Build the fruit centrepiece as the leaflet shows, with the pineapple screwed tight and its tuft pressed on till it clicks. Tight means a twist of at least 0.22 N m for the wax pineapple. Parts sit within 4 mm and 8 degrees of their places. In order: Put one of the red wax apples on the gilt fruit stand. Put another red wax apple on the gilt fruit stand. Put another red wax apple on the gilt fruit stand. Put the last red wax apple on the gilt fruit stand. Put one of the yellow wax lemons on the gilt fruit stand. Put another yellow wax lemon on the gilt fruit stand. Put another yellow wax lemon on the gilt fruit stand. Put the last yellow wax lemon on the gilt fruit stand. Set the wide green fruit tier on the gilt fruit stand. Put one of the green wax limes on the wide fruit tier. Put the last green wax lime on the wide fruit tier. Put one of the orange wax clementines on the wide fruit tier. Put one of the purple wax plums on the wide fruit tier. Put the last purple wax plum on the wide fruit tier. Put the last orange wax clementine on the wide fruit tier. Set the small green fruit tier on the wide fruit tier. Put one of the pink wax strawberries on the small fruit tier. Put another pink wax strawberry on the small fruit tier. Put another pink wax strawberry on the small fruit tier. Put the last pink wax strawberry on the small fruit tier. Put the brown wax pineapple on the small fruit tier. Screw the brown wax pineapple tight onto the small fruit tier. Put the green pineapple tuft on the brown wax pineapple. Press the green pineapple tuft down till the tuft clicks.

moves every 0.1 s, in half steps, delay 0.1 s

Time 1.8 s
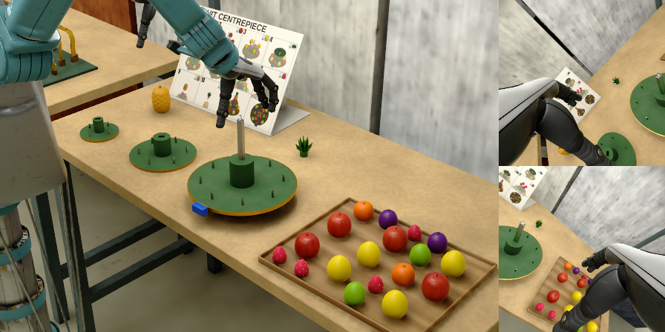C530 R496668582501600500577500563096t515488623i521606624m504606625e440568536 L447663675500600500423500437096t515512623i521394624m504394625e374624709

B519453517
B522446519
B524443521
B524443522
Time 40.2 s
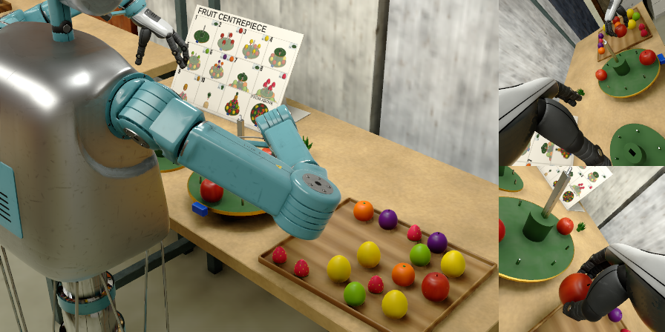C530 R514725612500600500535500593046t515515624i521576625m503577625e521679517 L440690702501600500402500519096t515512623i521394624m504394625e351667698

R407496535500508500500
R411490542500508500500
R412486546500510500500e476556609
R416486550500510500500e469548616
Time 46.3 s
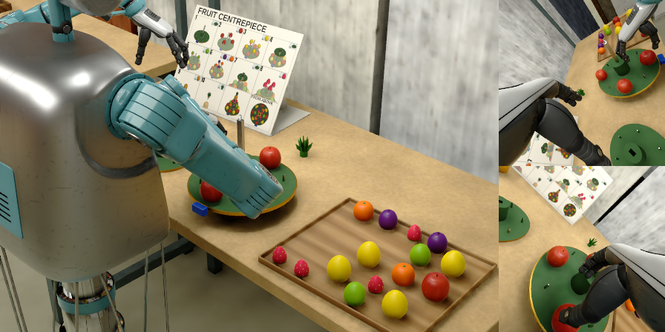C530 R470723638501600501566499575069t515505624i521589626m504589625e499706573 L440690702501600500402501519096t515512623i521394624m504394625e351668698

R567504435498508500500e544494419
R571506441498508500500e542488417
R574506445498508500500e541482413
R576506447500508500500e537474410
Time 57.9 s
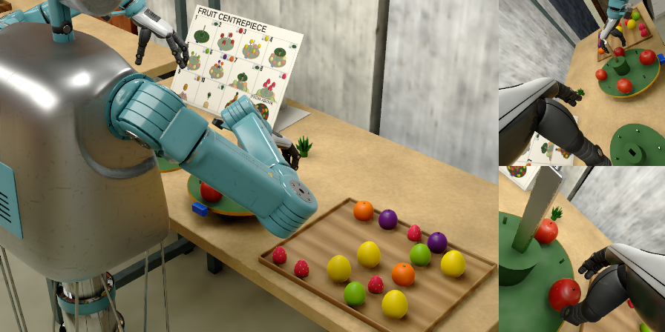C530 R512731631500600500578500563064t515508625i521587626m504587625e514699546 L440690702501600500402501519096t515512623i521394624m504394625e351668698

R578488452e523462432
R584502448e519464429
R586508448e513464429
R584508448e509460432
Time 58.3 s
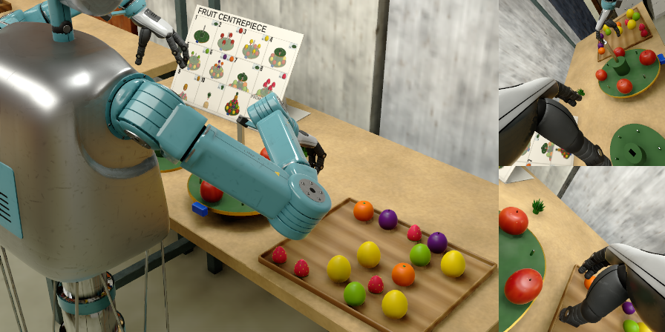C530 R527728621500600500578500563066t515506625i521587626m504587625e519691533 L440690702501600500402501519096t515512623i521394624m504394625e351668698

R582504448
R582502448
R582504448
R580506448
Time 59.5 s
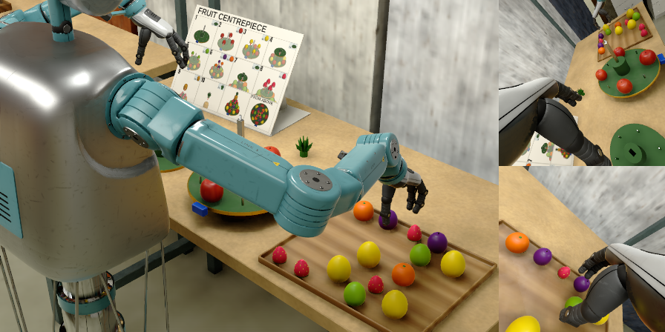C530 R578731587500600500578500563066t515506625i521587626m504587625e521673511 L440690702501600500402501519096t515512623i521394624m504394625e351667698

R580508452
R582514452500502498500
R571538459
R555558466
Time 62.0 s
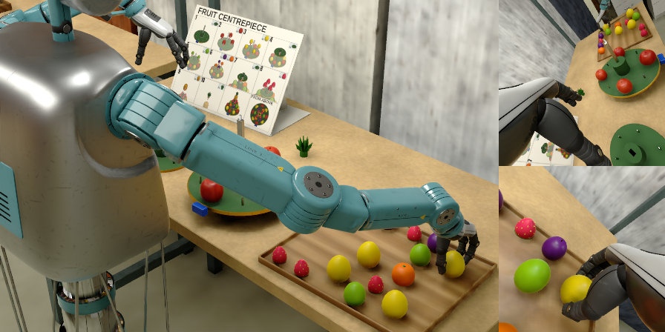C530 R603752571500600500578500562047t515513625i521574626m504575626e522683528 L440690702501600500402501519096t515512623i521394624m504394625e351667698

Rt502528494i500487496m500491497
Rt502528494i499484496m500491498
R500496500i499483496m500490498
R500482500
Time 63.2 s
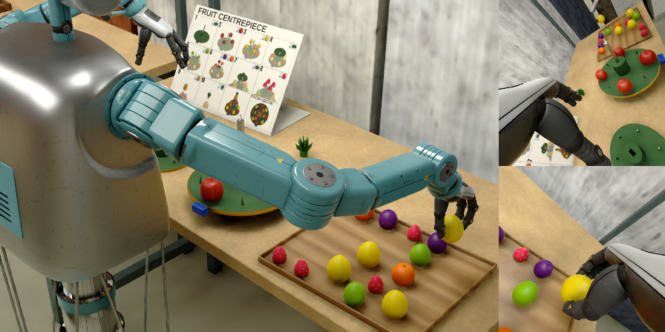C530 R596727574501600500578500563042t515517624i521573625m504574625e522670512 L440690702501600500402500519096t515512623i521394624m504394625e352668698

R409488533
R407498535
R409498535
R409498537
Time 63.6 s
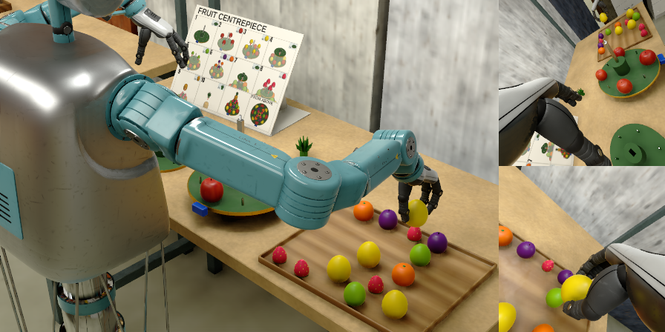C530 R580725580501600500578500563042t515517624i521573625m504574625e520665506 L440690702501600500402501519096t515512623i521394624m504394625e352668698

R409498537502498502500
R409498537
R411498536500498500500
R409498535
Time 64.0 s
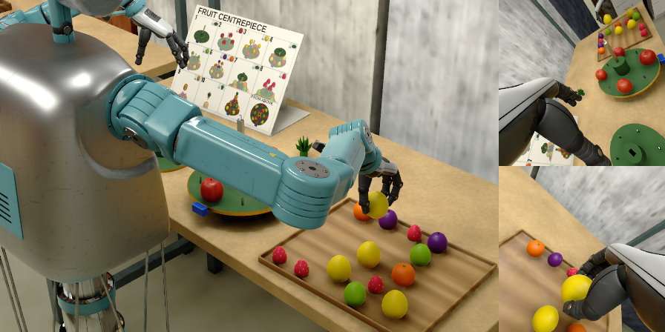C530 R561724588500600500577500563042t515517624i521573625m504574625e519664504 L440690702501600500402500519096t515512623i521394624m504394625e352668698

R409498535
R409498537
R409498537
R409496537500498502500
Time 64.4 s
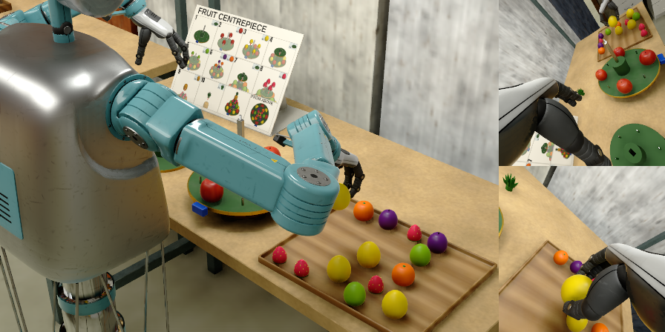C530 R539724597501600500577499564042t515517624i521573625m504574625e520672508 L440690702501600500402500519096t515512623i521394624m504394625e352668698

R409498535
R407498535
R407498537e495558566
R409496537
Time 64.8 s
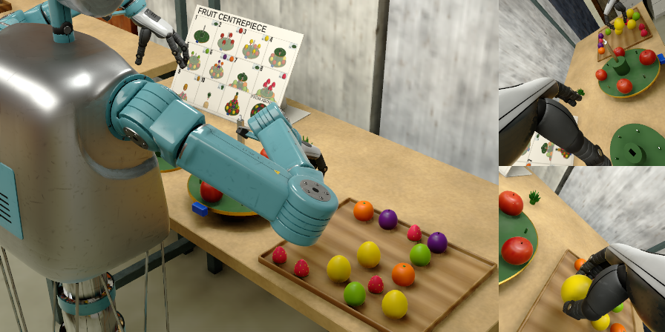C530 R522723604500600500577500564042t515517624i521573625m504574625e520681516 L440690702501600501402500519096t515512623i521394624m504394625e352668698

R411494540
R411496544500498500500
R412498546
R416498548
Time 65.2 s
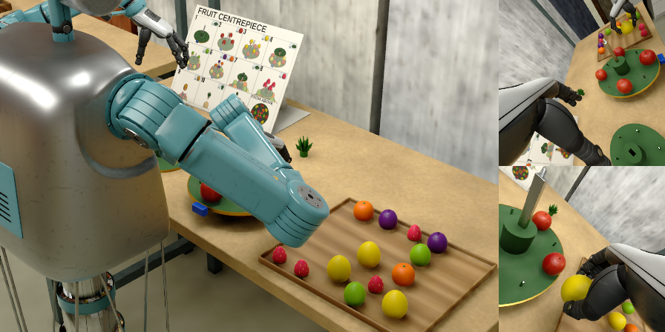C530 R503722612500600501577499564042t515517624i521573625m504574625e517694533 L440690702501600500402500519096t515512623i521394624m504394625e351668698

R420496552e468534606
R422494554498498502500e492494612
R424496555e517446618
R430496557e517426620
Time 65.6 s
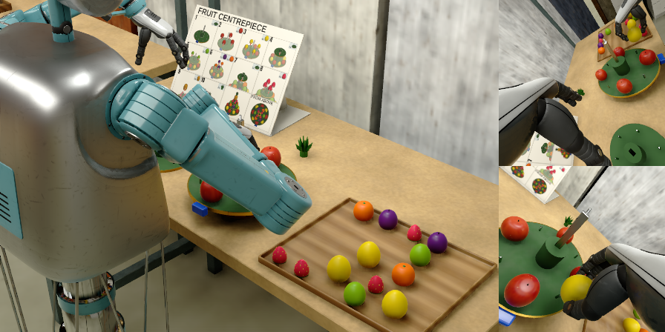C530 R486722623500600500576500565042t515517624i521573625m504574625e512700556 L440690702501600501402500519096t515512623i521394624m504394625e352668698

R433494565500500500500e496436614
R438494576e478446605
R446498582e473444596
R462502585500498502500e476438582
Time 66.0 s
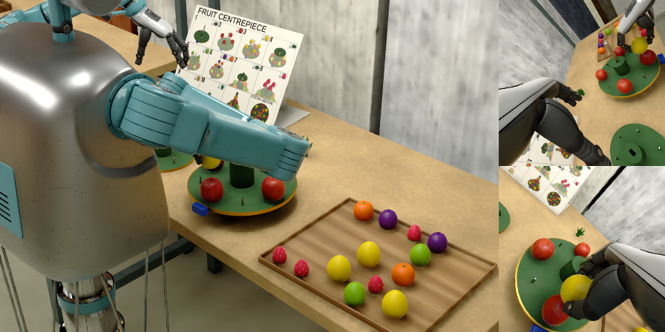C530 R470721640501600500576500565042t515517624i521573625m504574625e510683585 L440690702501600501402500519096t515512623i521394624m504394625e351668698

R477502589e473448564
R505502589e479466541
R532502585502498500500
R557502574
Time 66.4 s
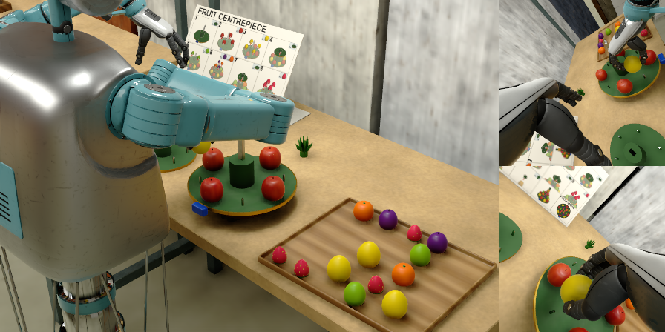C530 R467721656500600499576500565042t515517624i521573625m504574625e506676595 L440690702501600501402501519096t515512623i521394624m504394625e352668698

R574500564
R580508554
R577518546502498500500
R562534533
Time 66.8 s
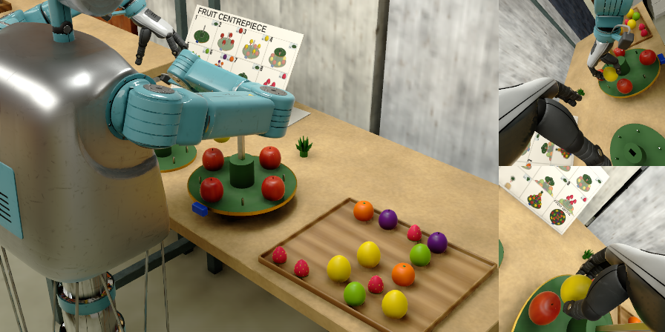C530 R481722670500600499575500566042t515517624i522573625m504574625e507674595 L440690702501600501402500519096t515512623i521394624m504394625e352668698

R543548519
R523550510
R510544503
R502526500
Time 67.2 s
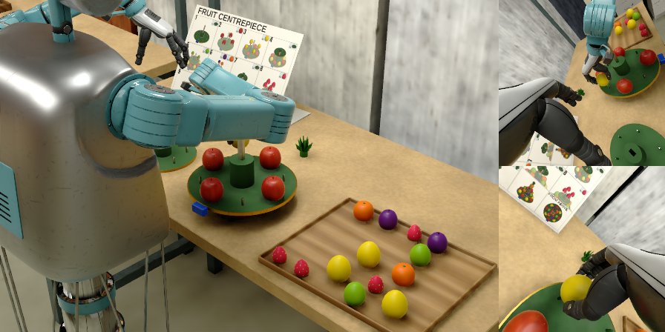C530 R490732675500600499575500566042t515517624i522573625m504574625e506678594 L440690702501600500402500519096t515512623i521394624m504394625e351668698

R500512498
hold
hold
R500502500
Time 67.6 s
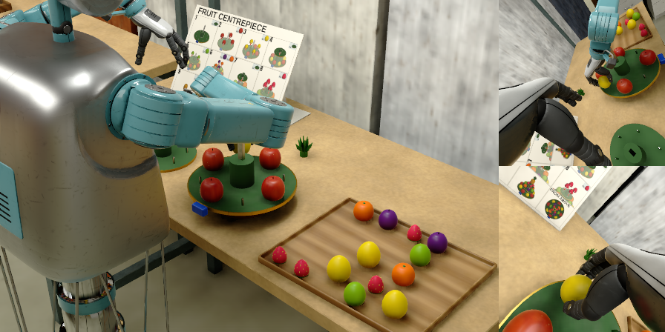C530 R491734675500600500575500567042t515517624i522573625m504574625e506679593 L440690702501600500402501519096t515512623i521394624m504394625e351668698

R500504498
R500508498
R500510498
R500512500
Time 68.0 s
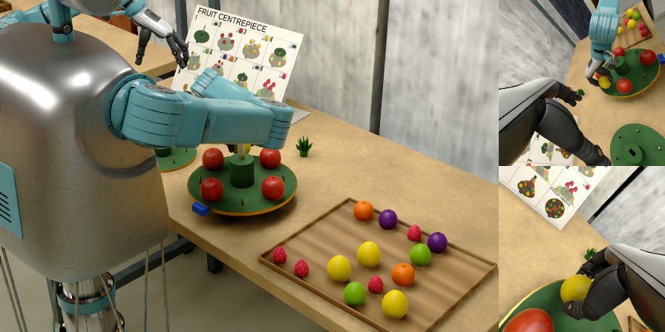C530 R491736675500600500575500566042t515517624i522573625m504574625e506679593 L440690702501600500402501519096t515512623i521394624m504394625e351668698

R498514502
R498516502
R500518500
R500518498
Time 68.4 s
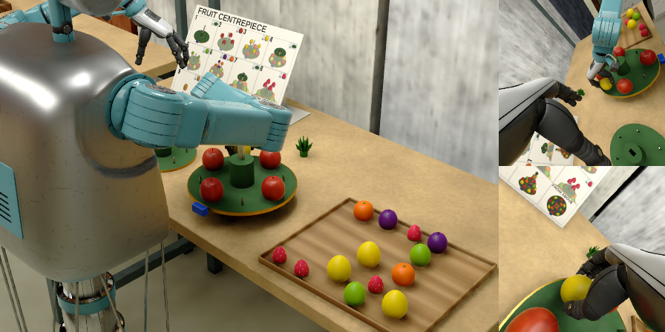C530 R490739675500600500575500567042t515517624i522573625m504574625e505681593 L440690702501600500402501519096t515512623i521394624m504394625e352668698

R500516500
hold
hold
hold
Rt502521496i499488498m501492498
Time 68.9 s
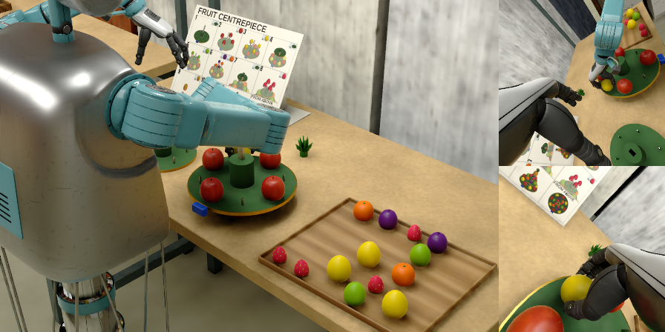C530 R490741675500600500575500567042t515517624i522573625m504574625e505682593 L440690702501600500402501519096t515512623i521394624m504394625e351668698

Rt501507499i499496499m500497499
Rt500499500i500501500m500501500
Rt500499500i500501500m500501500
Rt500498500i500502500m500502500
Rt500498500i500502500m500502500
Rt500495500i500506500m500506500
Rt500494500i500509500m500508500
R500500500t500496500i500507500
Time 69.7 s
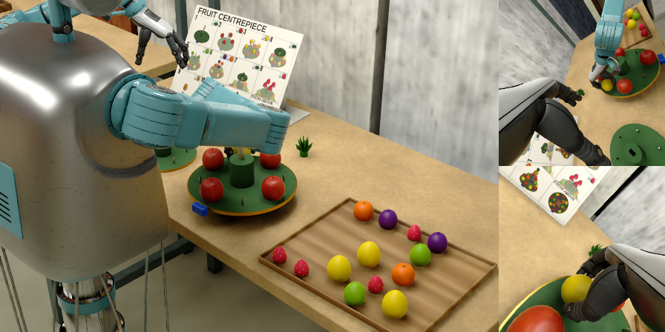C530 R490741675500600500575500567052t515512624i522579625m504579625e504682593 L440690702501600500402501519096t515512623i521394624m504394625e351668698

hold
hold
hold
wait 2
R500480500t500498500i500502500m501502500
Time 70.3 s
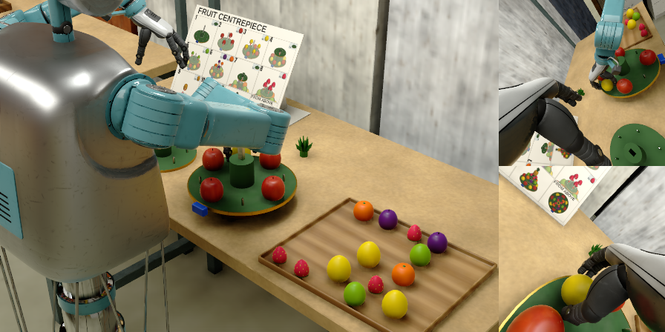C530 R490741675500600500575500567060t515509624i522584625m504584625e504682593 L440690702501600500402501519096t515512623i521394624m504394625e352668698

R498458500
R492440495m500502500
R485432489e516468503
R468436478500502500500e512470505
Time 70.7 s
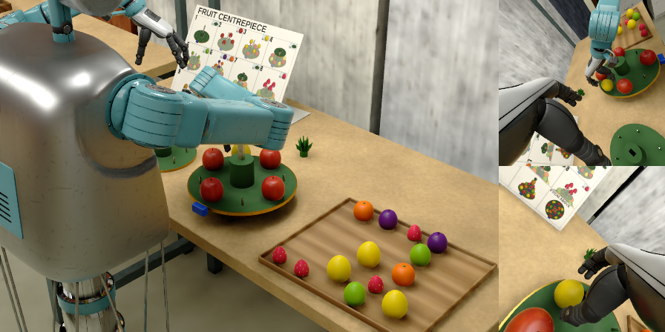C530 R489732674500600500575500567064t515507624i522586625m504586625e506679593 L440690702501600500402501519096t515512623i521394624m504394625e351668698

R447448464
R427470457
R419488452498502500500
R424500442
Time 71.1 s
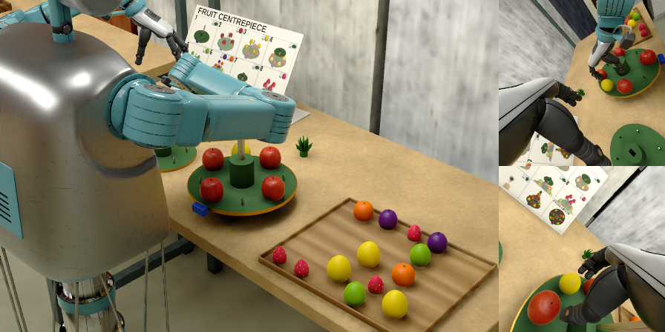C530 R477723667500600501575499566064t515507624i522586625m504586625e507676594 L440690702501600500402501519096t515512623i521394624m504394625e351668698

R437504433500502500500e492518499
R464504421500502500500e509514483
R492502413e526500472
R517502411498502502500e547472465
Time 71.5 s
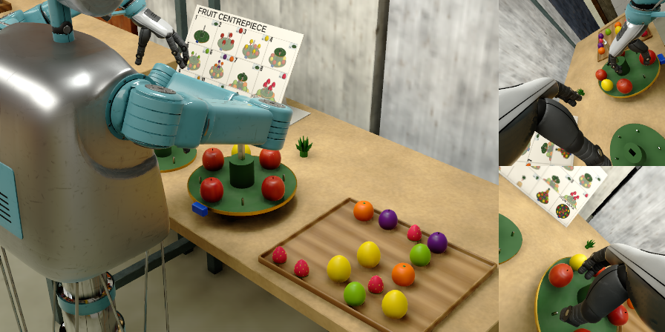C530 R466723649501600501576499565064t515507624i522586625m504586625e508679591 L440690702501600500402501519096t515512623i521394624m504394625e351668698

R532502414e557448462
R548500419498504500500e560446450
R558500422e557466434
R564504426e554482418
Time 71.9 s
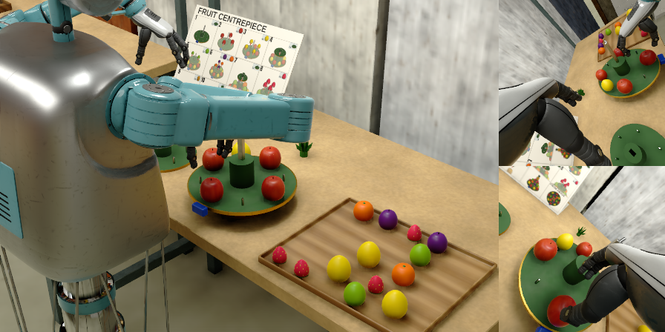C530 R474723634501600501577499563064t515507624i522586625m504586625e517672584 L440690702501600500402501519096t515512623i521394624m504394625e351668698

R569508435498502502500e549486407
R573508439e544480399
R575506439498502500500e536478392
R575504439e528476388
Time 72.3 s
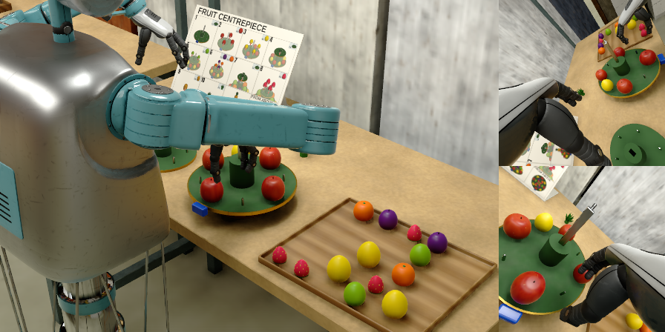C530 R488724620500600500578500562064t515507624i522586625m504586625e527668565 L440690702501600500402501519096t515512623i521394624m504394625e352668698

R575504439500504500500e517482381
R575506439e505484376
R573508439
R556508450498502500500
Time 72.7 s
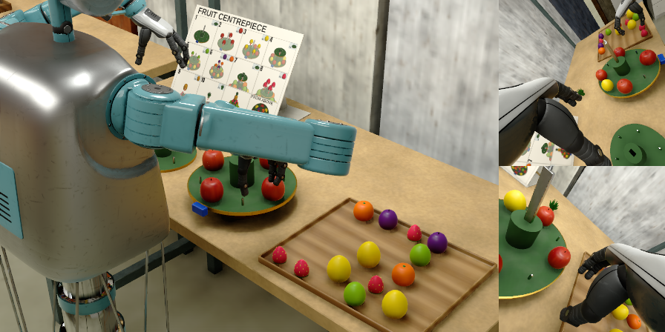C530 R505726605500600500579500561064t515507624i522586625m504586625e530663533 L440690702501600500402501519096t515512623i521394624m504394625e351668698

R528504476
hold
R500500502
hold
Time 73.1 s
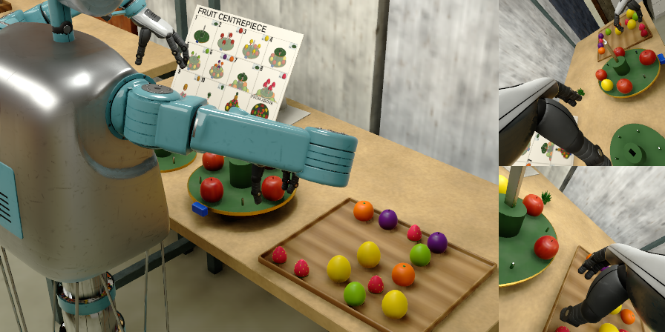C530 R509726602500600500580500560064t515507624i522586625m504586625e530662527 L440690702501600500402501519096t515512623i521394624m504394625e351668698

hold
R518506495
R537510489
R554514480
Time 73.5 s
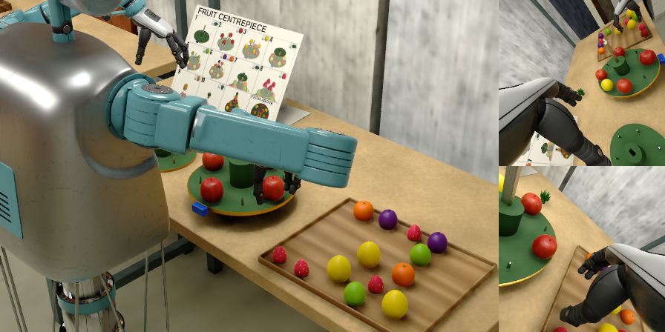C530 R513727601500600499580500560064t515507624i522586625m504586625e529661524 L440690702501600500402501519096t515512623i521394624m504394625e351668698

R562514472
R569514461502502500500
R570514449
R569512439500502498500
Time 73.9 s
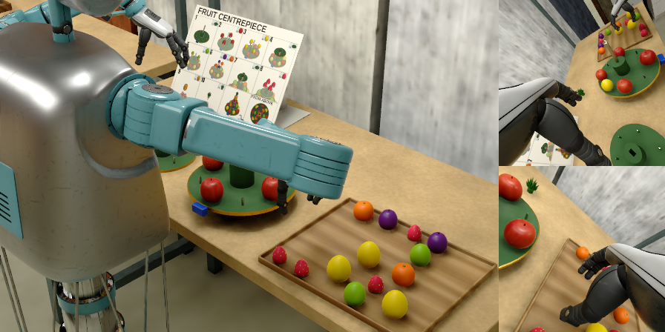C530 R526730593500600500580500560064t515507624i522586625m504586625e524658510 L440690702501600500402501519096t515512623i521394624m504394625e351668698

R565508435
R559506430500502500500
R557506428
R556502426500502500500
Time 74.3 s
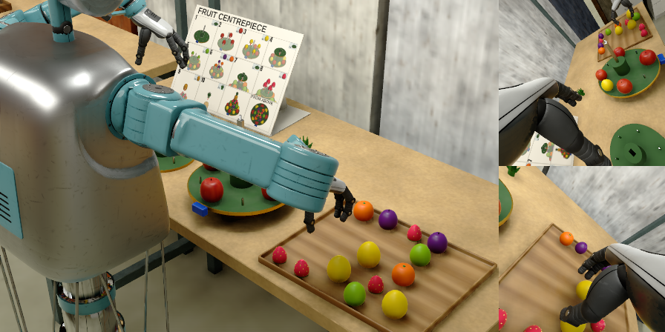C530 R538732580500600500581500559064t515507624i522586625m504586625e518655500 L440690702501600500402501519096t515512623i521394624m504394625e351668698

R556500426
R556500426500502500500
R558502426e465488463
R558502424500502500500e468492470
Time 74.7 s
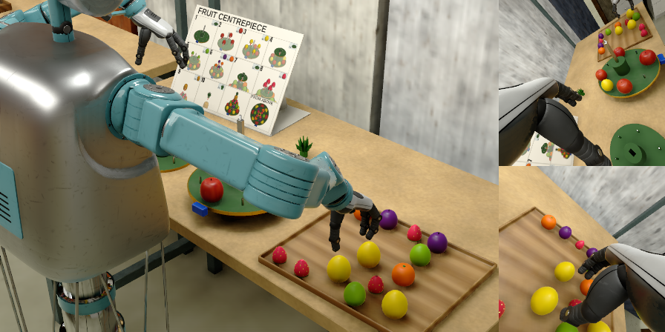C530 R551732562500600500581500558064t515507624i522586625m504586625e508650488 L440690702501600500402501519096t515512623i521394624m504394625e352668698

R556504424500504500500
R556508424
R554518426500502498500
R547536437
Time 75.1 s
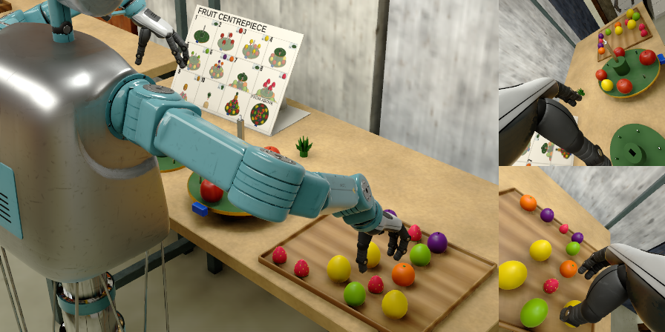C530 R562734546500600500583500556064t515507624i522586625m504586625e504647485 L440690702501600500402501519096t515512623i521394624m504394625e351668698

R534556452
R520564473500502500500
R509564489
R502554498
